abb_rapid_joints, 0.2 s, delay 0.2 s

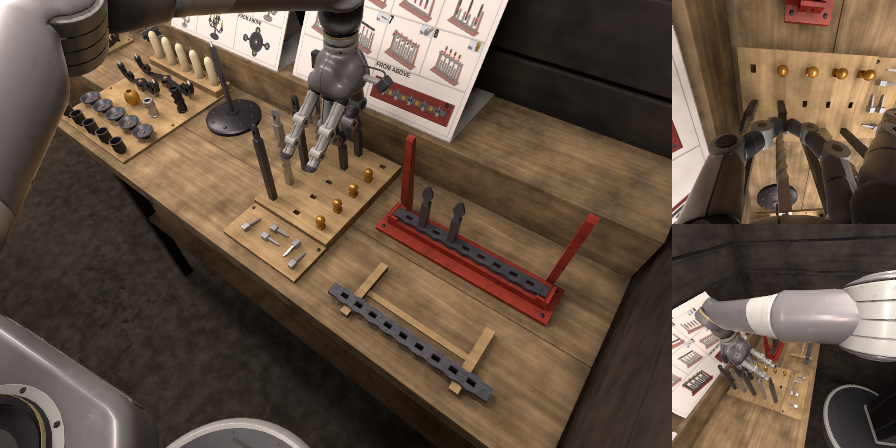R joints -30 74 -62 64 33 93 138, 743 27 122, -7 1 -100, -98 19 8, 3, tips 0 -14 176, 30 125 157, 0 12 179, -30 124 157. Torso joints 835. Base. Camera 170 -303 668, 52 33 -79, 47 -88 -6
MoveAbsJ [-30.0,73.9,-62.2,63.9,33.3,93.1,137.6], vmax, fine, tool0;
g_MoveTo 2.9;
Set_thumb [0.0,-14.0,176.3];
Set_index [30.3,124.6,157.1];
Set_middle [0.0,12.1,179.0];
Set_ring [-30.3,124.3,157.3];
Set_torso [835.4];
Set_base [0.0,0.0,0.0];

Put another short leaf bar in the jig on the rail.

MoveAbsJ [-30.1,73.2,-62.3,64.0,32.6,93.7,137.4], vmax, fine, tool0;
g_MoveTo 0.0;
Set_thumb [0.0,9.1,163.1];
Set_index [30.3,113.8,165.7];
Set_middle [0.0,-24.5,156.5];
Set_ring [-30.3,113.5,165.5];
Set_base [0.1,0.0,0.0];
